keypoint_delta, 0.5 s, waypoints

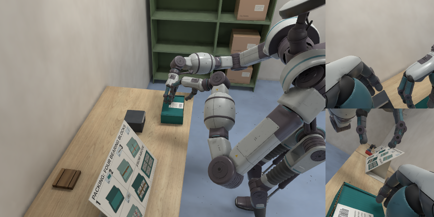R 37 916 1260, -15 91 -38, -33 -41 -85, 41, tips 21 27 153, 30 88 155, 6 88 154. L 93 792 1146, -40 88 24, 86 46 -23, 60, tips 21 -18 153, 29 -98 155, 5 -98 155. Base. Camera 1018, -1 61 79, 100 1 0

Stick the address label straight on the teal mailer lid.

R500511502499498496502502504t500500500i500499500m500500500 L500501500495497501503501499t500500500i500501500m500501500 B500500500
